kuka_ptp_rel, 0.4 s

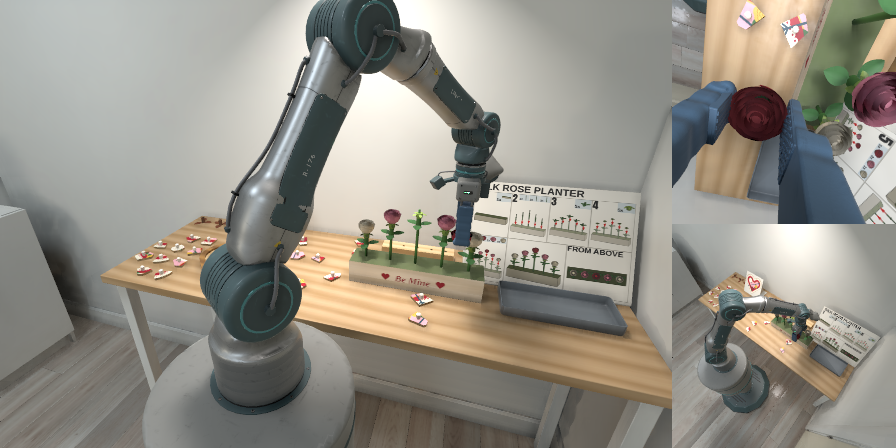R joints 38 24 99 -1 56 55, 454 -336 215, 0 -1 -100, 100 -5 0, 43. Torso joints 156. Base. Camera -375 -263 600, 87 26 -41, 27 -96 -2

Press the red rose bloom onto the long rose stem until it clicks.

PTP_REL {A1 -9.45, A2 0.26, A3 -7.77, A4 0.00, A5 7.55, A6 9.44}
GRIP(34.0)
